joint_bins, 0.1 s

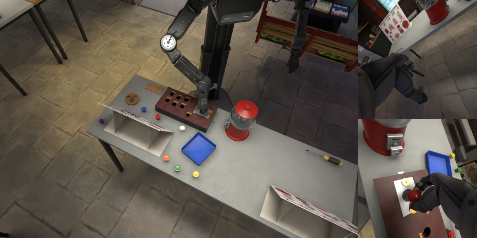R joints 46 51 -81 90 48 -56 55, 456 -260 918, -38 3 -92, 92 -7 -38, 28, tips 12 20 104, 20 60 105, 5 60 105, -8 34 48, -18 34 44. L joints -50 65 7 114 48 -22 5, 308 374 953, 0 0 -100, -94 35 0, 33, tips 13 -8 92, 13 -70 93, 5 -37 62, -8 -34 55, -18 -33 50. Torso joints 941. Base. Camera 1244 -587 2090, -53 11 -84, 21 98 0

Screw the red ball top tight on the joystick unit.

123 125 135 127 126 114 164 40 128 126 128 128 128 128 128 128 128 128 128 128 128 129 127 128 128 128 128 128 128 128 105 128 128 128 128 128 128 128 128 128 128 128 128 128 128 128 128 128 128 128
